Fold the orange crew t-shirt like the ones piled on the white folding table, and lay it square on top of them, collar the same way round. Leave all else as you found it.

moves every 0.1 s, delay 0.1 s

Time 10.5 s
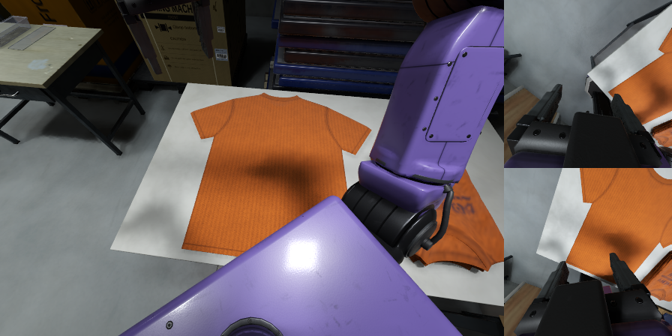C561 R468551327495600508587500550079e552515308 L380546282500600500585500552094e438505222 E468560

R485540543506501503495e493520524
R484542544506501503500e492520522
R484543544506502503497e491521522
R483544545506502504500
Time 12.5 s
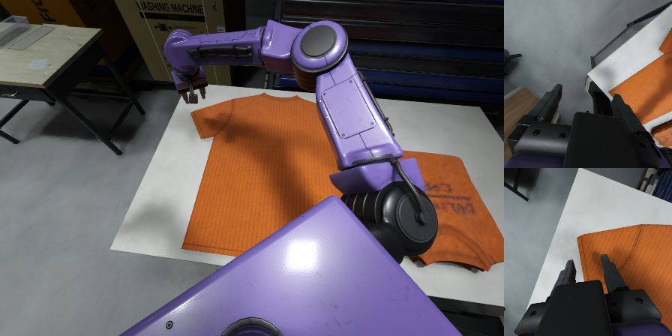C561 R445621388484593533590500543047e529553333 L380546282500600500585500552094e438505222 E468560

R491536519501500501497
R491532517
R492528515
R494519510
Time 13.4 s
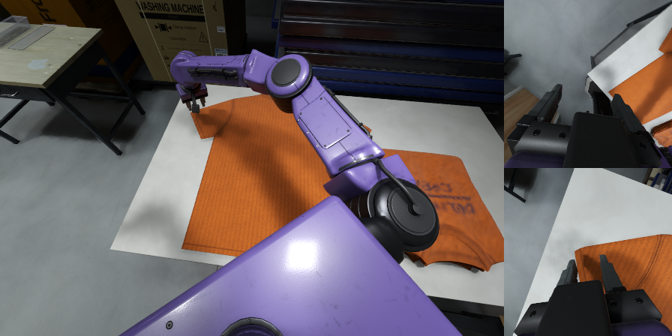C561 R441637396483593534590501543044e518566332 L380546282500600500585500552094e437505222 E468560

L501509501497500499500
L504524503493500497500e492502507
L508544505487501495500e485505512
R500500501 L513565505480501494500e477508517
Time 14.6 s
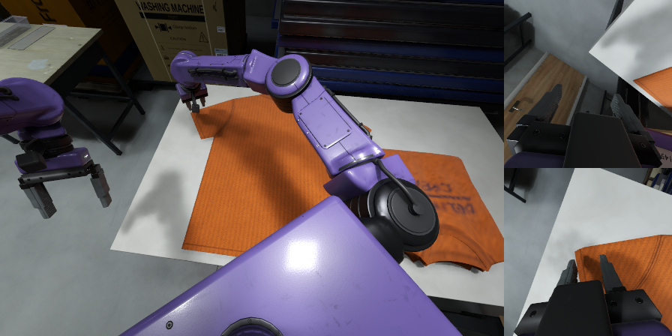C561 R441637396483593534590501543044e518567332 L407613277499577436596519521094e412523243 E468560

L572567478498528496500e456556520
L572554483506525494500e459557514
L570542489513521492500e462557509
L567530495518516490500e466556504
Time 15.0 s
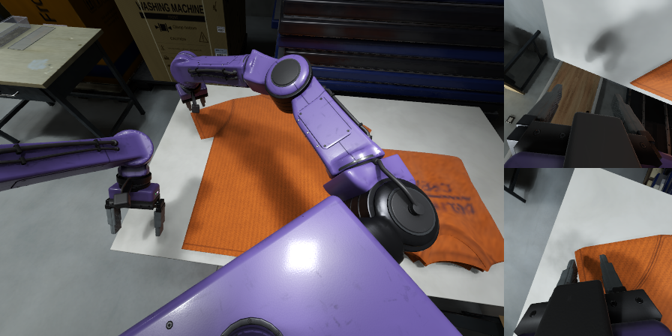C561 R441637396483593534590501543044e518567332 L426631271484576437599516495094e401536248 E468560

L562520501522511489500e469554499
L555510505523506488500e475547496
L547503508522503489500e478543494
L538498508519500489500e482534492
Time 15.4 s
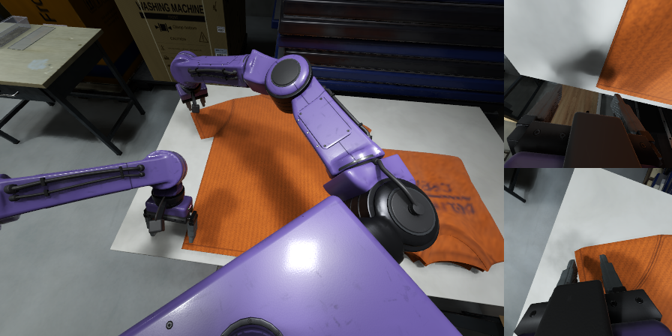C561 R441637396483593534590501543044e518567332 L446638271486589457599508485094e392553249 E468560

L529497508516499491500e488528494
L519497506511498493500e491519494
L511498504507499496500e494512496
hold
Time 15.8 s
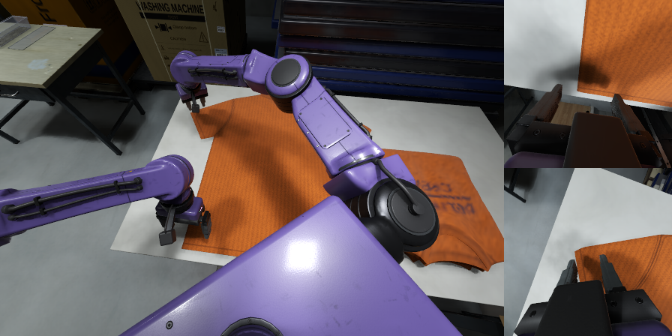C561 R441636396483593534590501543044e518566332 L455637273496596474599501486094e387564247 E468560

L502499501
hold
hold
R499506498 L502506499500500500472
R498512496 L504512499500500500460
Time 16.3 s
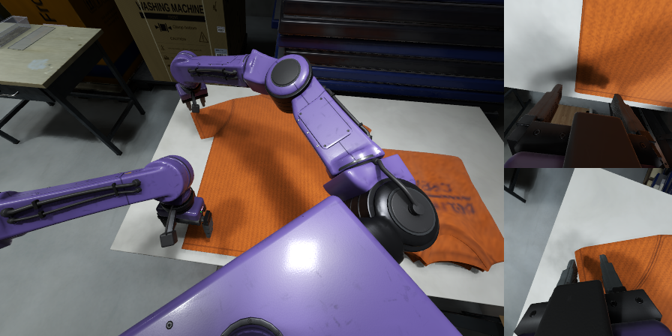C561 R441637396483593534590501543044e518566332 L456636274496597475599500486094e387564247 E468560

R498518495 L504518499500500500460
R498520497 L502520500500500500489
R499519499 L501519500
R500516500 L500517499e499514501
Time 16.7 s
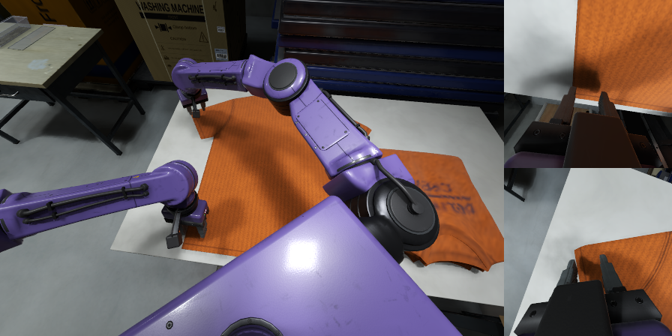C561 R440643395483593534590501543044e517569332 L457643273496597475599500487044e388567249 E468560

R501513500e499510501 L500514499
R500510500 L500511500
R500507500 L500508500
R500506500 L500506500
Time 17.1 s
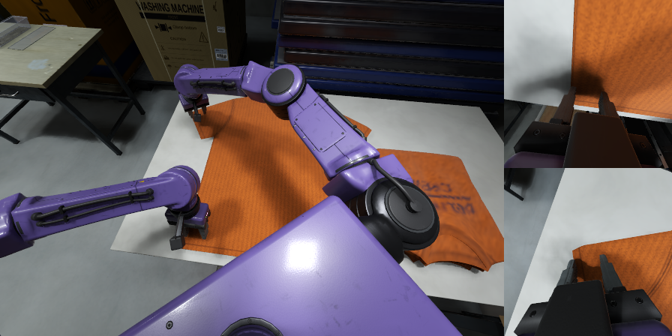C561 R440646395483593534590501543044e517572332 L457647273496597475599500486044e388571249 E468560

hold
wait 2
R500502500 L500502500
R500503500 L500503500
hold
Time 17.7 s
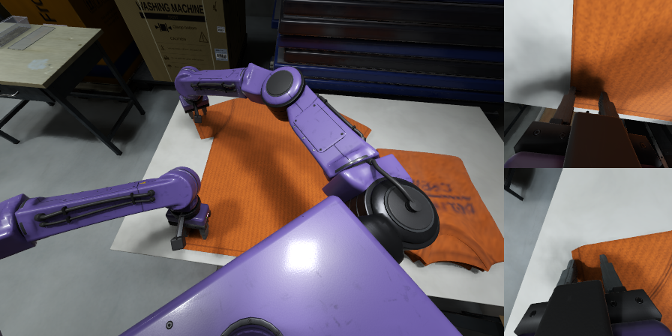C561 R440647395483593534590501543044e517572332 L457648273496597475599500486044e388572249 E468560

hold
hold
R501502501500500499493 L501502500499500500492
R502502501500500499490 L503502500499500500490
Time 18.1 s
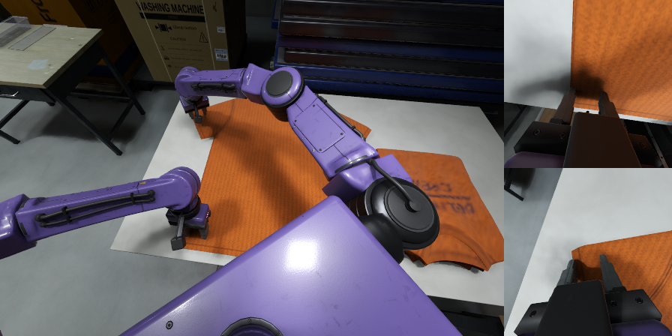C561 R440647396483592534590501543037e516572332 L457648274496597475599500486042e387572250 E468560

R503502502 L504502500
R504502502499500500493 L504502500500500500492
R504502502 L504502499
R504502502500500500496 L503502499500500500497
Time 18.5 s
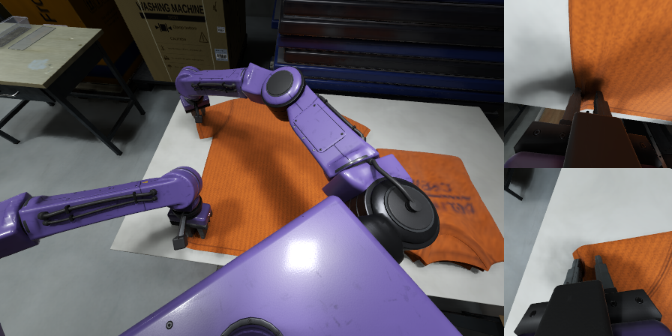C561 R441647396483593534590501543027e517572333 L458647273496597475599500486026e388571250 E468560

R504502502 L503502499
R504502502500500500494 L503502500500500500494
R504502502 L504502500
R504502503500500500496 L504502500500500500496
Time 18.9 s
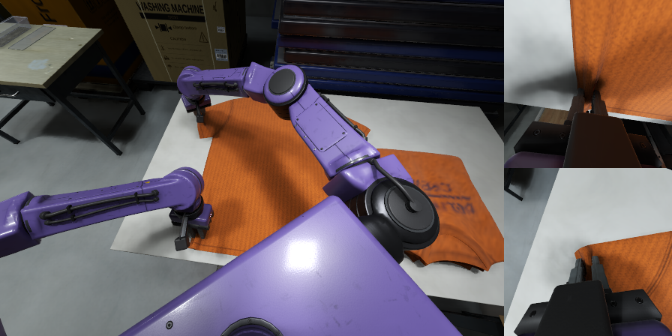C561 R442647396483593534590501543017e518572333 L459648273497597475599500486017e389571251 E468560

R504502503
R504502503500500499495 L503502499499500500496
R504502502 L503502499
R504502502500500499497 L504502499499500500497
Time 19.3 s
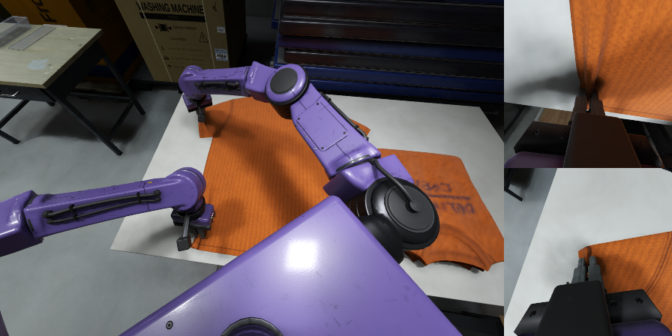C561 R443647397483592534590501543008e519572333 L460648273497597475599500486010e389571252 E468560

R504502502500500500500 L504502499
R504502502500500500504 L504502499500500500503
hold
R502502501500500500497
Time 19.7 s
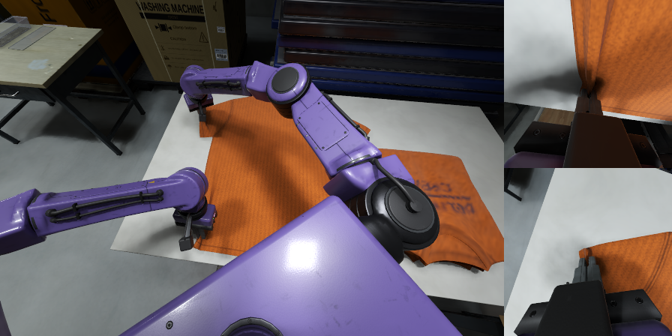C561 R444647397483592534590500543006e520571334 L461647273496597475599500486004e390571253 E468560

hold
L500502500500500500495
hold
hold
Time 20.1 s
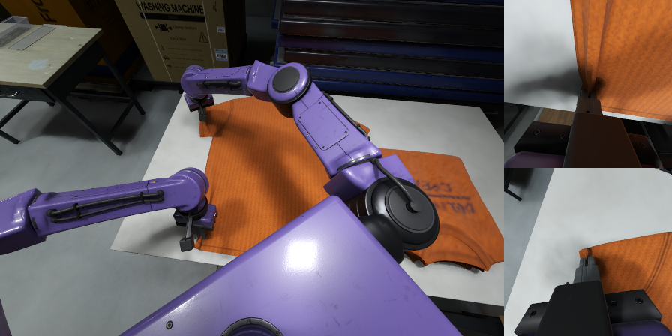C561 R444647397483592534590500543003e520571334 L462647273496597475599500486003e390571253 E468560

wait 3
R502492500500500501500 L501498500
R503481499501500503500 L502495500499500501500
R506470499503501504500 L503491500
R510464498503502505500e528473506 L504489499500500502500e504493503
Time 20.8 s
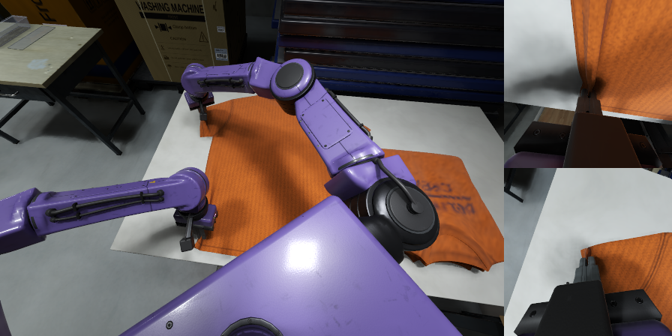C561 R445644397482592535590502543003e522569334 L462647273496597475599500486003e391571252 E468560

R515463498504503506500e533473506 L505488499
R519463497503504507500 L505488498500500502500
R523463497504505507500 L507488499
R527464496503506507500 L508488499499500502500
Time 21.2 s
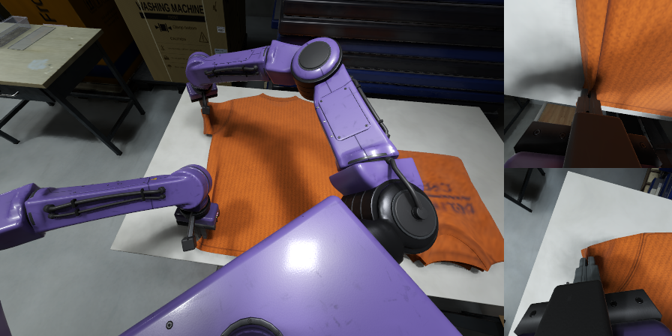C561 R450633397477589540592506540003e531561336 L463643272494597475599502486003e392568254 E468560

R531464495503507507500 L510488499499500502500
R533465495502509507500 L510488499498500502500
R535465495501511507500e544480494 L511489499498500502500
R537466495501513507500 L511489498498500502500
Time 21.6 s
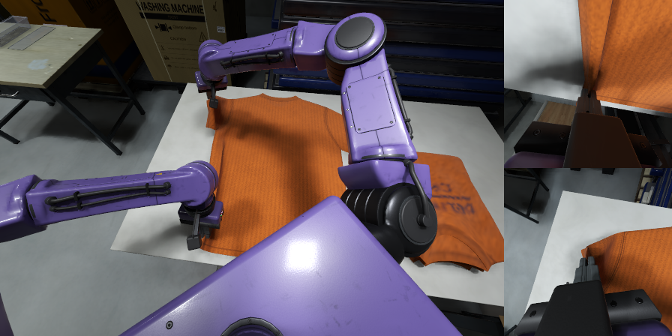C561 R460620395473585545594513531003e548549335 L467639272492596473599504486003e396564257 E468560

R539466495500514508500 L512489498498500502500
R541466495499515508500 L513488498498499502500
R544468494497516508500 L514489497497499503500e515493510
R548470494496518507500 L515490497497500503500
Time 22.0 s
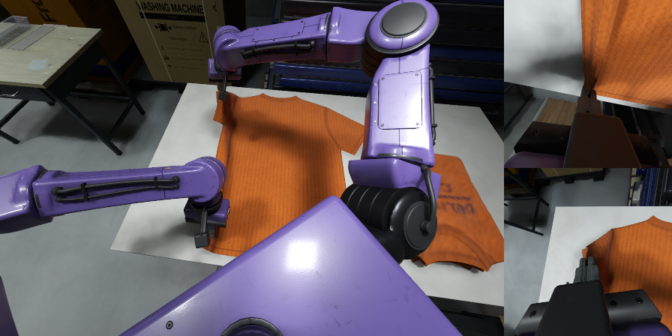C561 R473609393473583549596522517003e562545331 L471635272490595471599506487003e400561259 E468560

R552477493494518507500 L516492497497500503500
R553483493494518507500e546504484 L516494498497500502500
R540491495495513505500 L512497498
R523496497 L507499499499500501500
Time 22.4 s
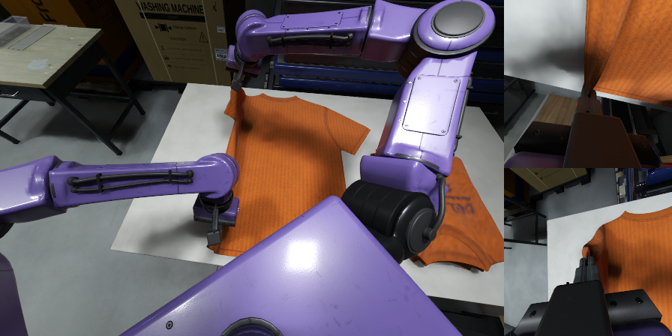C561 R487603391475583549596529499003e573544327 L475633271488594468599508487003e405559262 E468560

hold
L499500500
R500500500
hold
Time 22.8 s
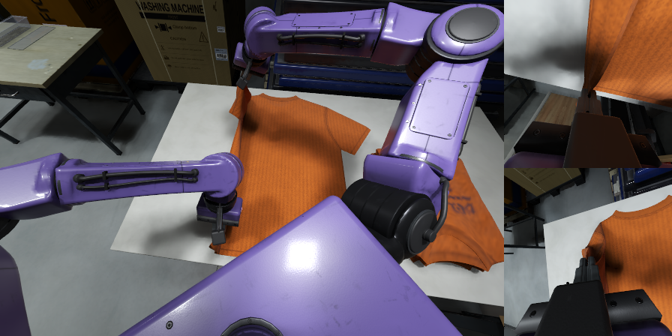C561 R491602391476584549595530495003e578545326 L476633271487594468599509487003e407559263 E468560

hold
hold
hold
hold
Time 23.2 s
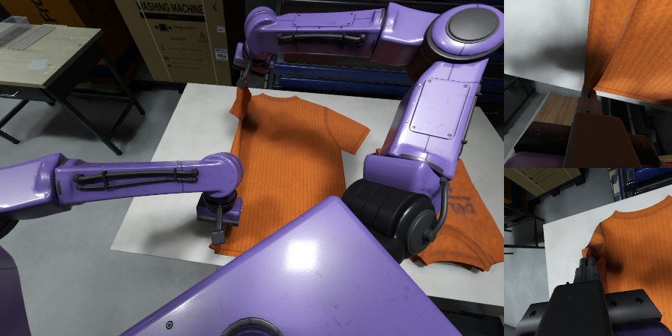C561 R491602391476584549595530495003e578545326 L476633271487594468599509487003e406559263 E468560

hold
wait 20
R518502498497506503500 L506501499499500501500
R535506496494511506500 L511502498498500502500
R550513494491515508500 L516504498497500502500
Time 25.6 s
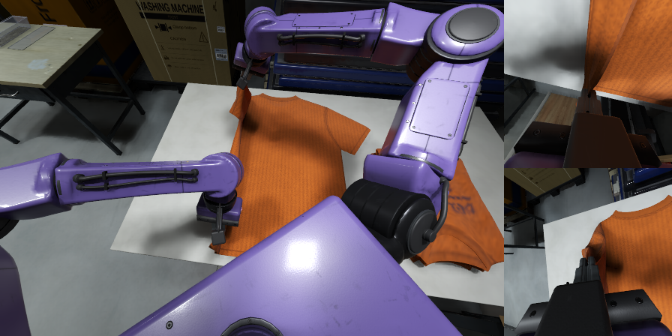C561 R492603391476584549595530494003e579545325 L476633271487594468599509487003e407559263 E468560

R553520493490516509500 L518505498497500503500
R549527493489515510500 L516507498497499502500
R544531494489514510500 L513508498498499502500
R540533494489512510500 L511509498498499502500
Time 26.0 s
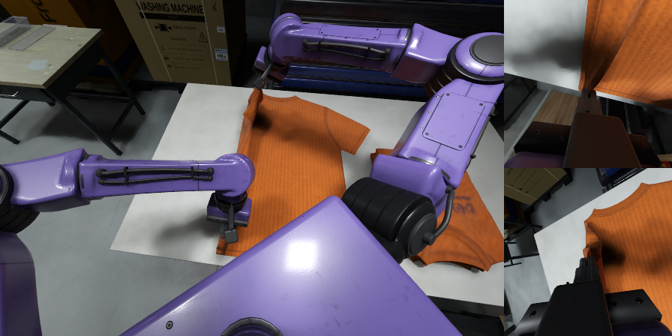C561 R509609389475586544588539473003e594556319 L482635270484592464598512486003e414559267 E468560

R538532494489511509500 L511509498498500502500e516508508
R537532493490509509500 L512509498498500503500e516509508
R535532494490508509500 L511510498e514509507
R533533494491506510500 L510510498499500502500
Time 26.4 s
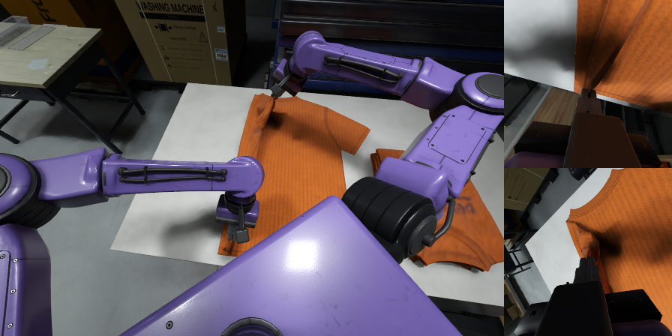C561 R521619387470588537580544458003e603570313 L486638270482591462598514486003e419562270 E468560

R531534495492505509500 L509510498499499502500
R528535495493503509500 L508510498
R525535496494502508500 L507510499499500502500
R520535497495501508500 L506510499
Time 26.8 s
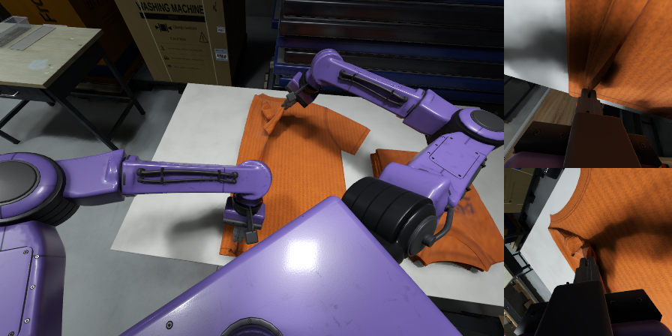C561 R531630385463588530573548451003e608582306 L488641269480590461598516487003e423564271 E468560

R516534498496500507500 L505510500500500501500
R511532498497500506500 L504510499500500501500
R508529498498499505500 L502509500
R504520499499500504500 L501506500500500501500
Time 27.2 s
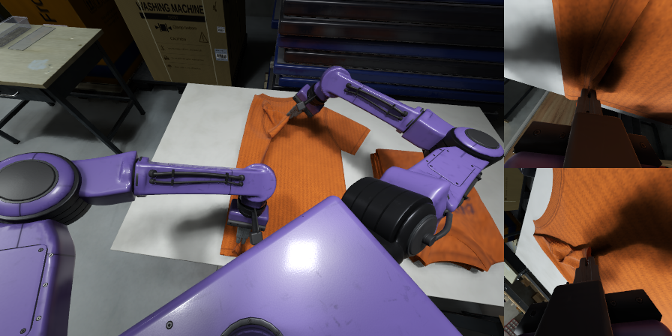C561 R536641385456586527569551448003e610587302 L490645269479589460598517487003e426565272 E468560

hold
L500502499
R500501500 L499501499
hold
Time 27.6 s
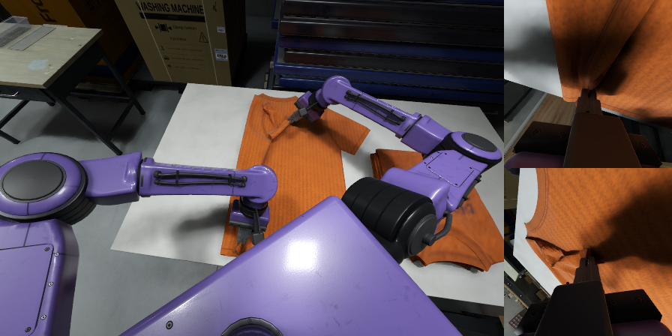C561 R537645385454585526567552448003e610588302 L490646269478589460598518487003e426565272 E468560

hold
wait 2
R500499501500500500514 L501500499500500499515
R502498501500499500516 L502499499500500498500
R504496500 L504499499500500496500
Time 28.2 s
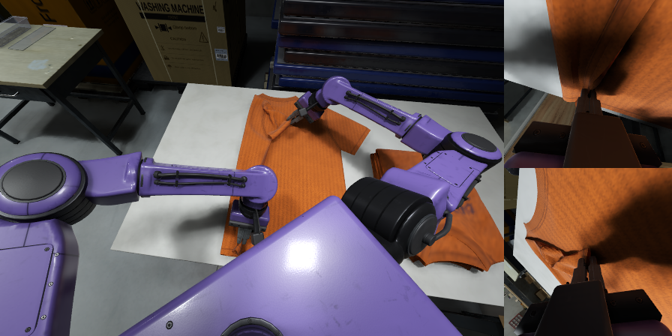C561 R537645385454585526567552448019e610588302 L490646269479589460598517487018e426565272 E468560

R506495498500500500504 L506498499499500495500e493507499
R507495496 L509497499499500493500e492510499
R510495494 L511496499499500492500
R513495492 L514496498499500491500
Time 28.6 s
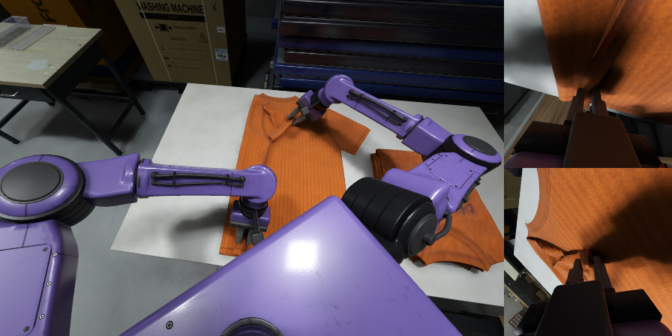C561 R539644384454585526567552448023e610590299 L492645269484590460598511486018e424568272 E468560

R516496490 L517495498499500491505
R518494489 L519494498499500491500
R518492488500500500505 L519492500499500491506
R518487488 L518486503499500491500
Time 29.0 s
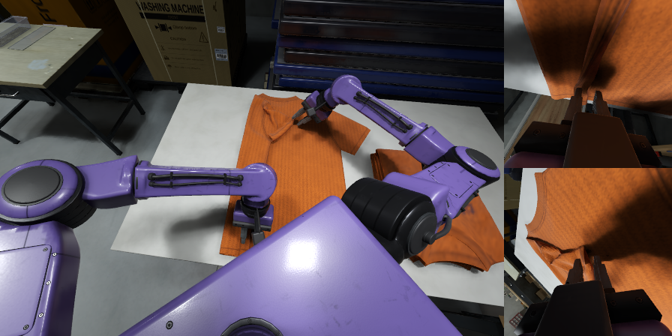C561 R543642382454585526567553448023e612594295 L497644268492591459599503486023e423570272 E468560

R517481488499500500505 L515480508499500492505e500502500
R515471490 L512471515e502494500
R513462492499499500504 L508466523499500497504e504488500
R509454494 L503462533e507482500
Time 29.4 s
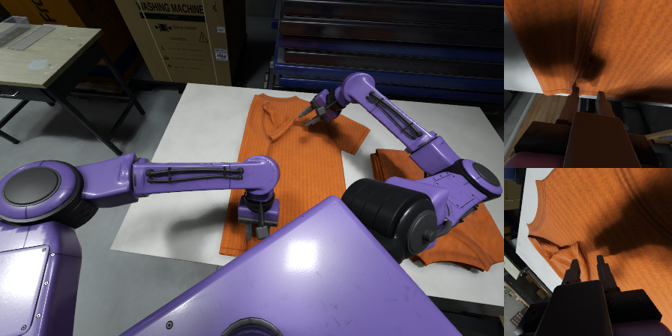C561 R549635378454585526567553448037e613597289 L503637271500591458599494486037e424569272 E468560

R506451496 L498463539e508482500
R503462498500500500500 L497473531
hold
hold
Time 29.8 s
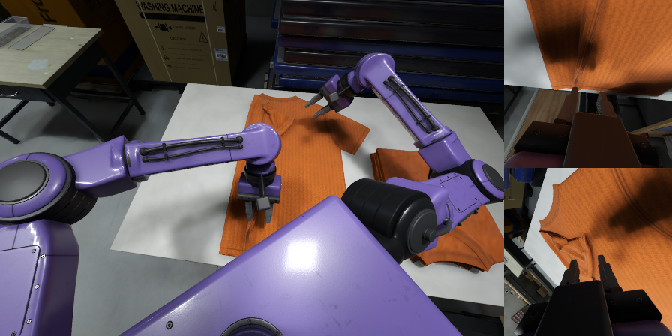C561 R552622376454585525568552448037e613595289 L502626282501590457599493486037e426564272 E468560

hold
hold
hold
R497500501500497498505 L499500500
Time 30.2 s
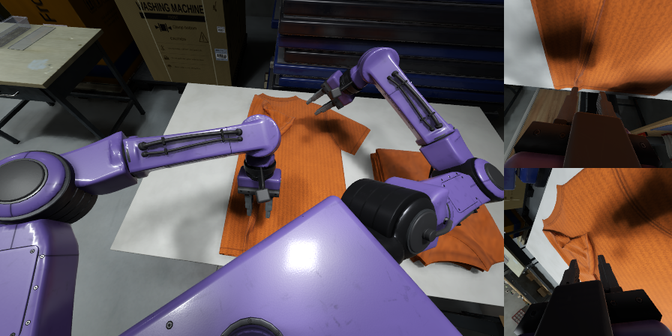C561 R552621376454585525567552448037e613595290 L502625282501590457599493486037e426564272 E468560

R494500501501494497504
R492500502502491496500
R491501502502489495500
R490501502502488495500
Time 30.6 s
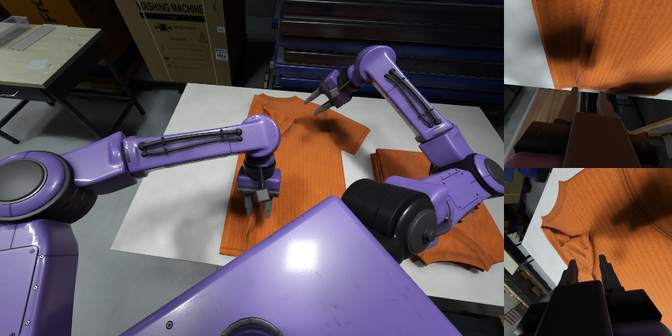C561 R550621377455586523572551453041e613593291 L502625282500590457599493486037e426564272 E468560

R489501502502487494504
R488501502502486494500
R488501502503485493500
R487502502503484493500
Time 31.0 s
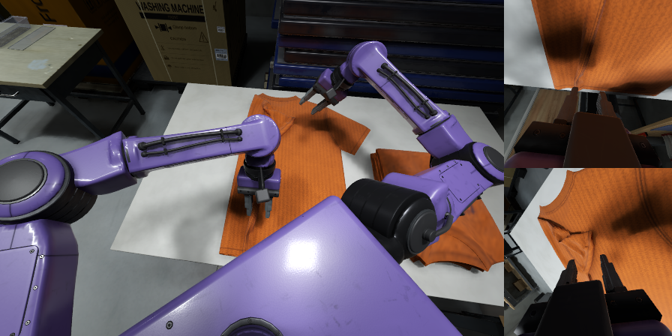C561 R546621378458589518582546467045e612588297 L502625282500590457599493486037e426564272 E468560

R487502502503483493504
R486502502503482492500
R486503503503482492500
R486504502503481491500
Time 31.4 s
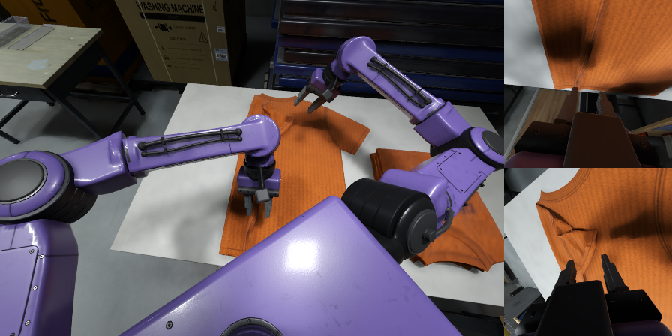C561 R542622378462592514591539485049e610583303 L502625282500590457599493486037e426564272 E468560

R485504502503481492504
R485504502503480491500
R485504502503480491500
R485505502503480491500
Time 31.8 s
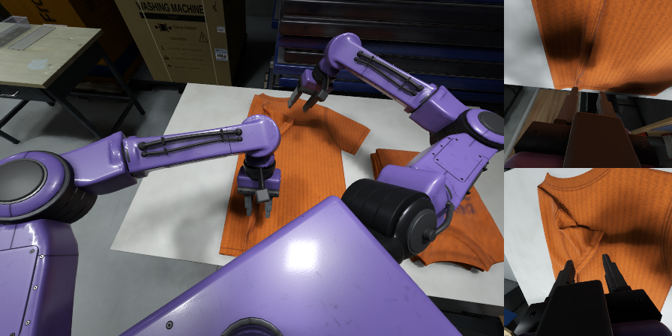C561 R537623379469595509595531507053e607576309 L502625282500590457599493486037e426564272 E468560

R486506502503480491504
R486506502503480492500
R486506502504480492500
R486506502504480492500
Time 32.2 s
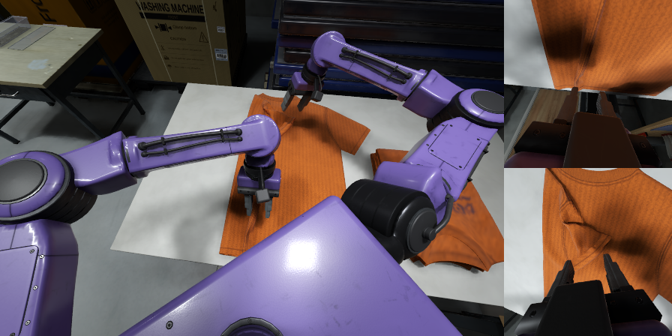C561 R533625380476597506594522526057e603571313 L502625282500590457599493486037e426564272 E468560

R486506502504481491504
R486507502503481491500
R486507501503481491500
R485509500501481492500
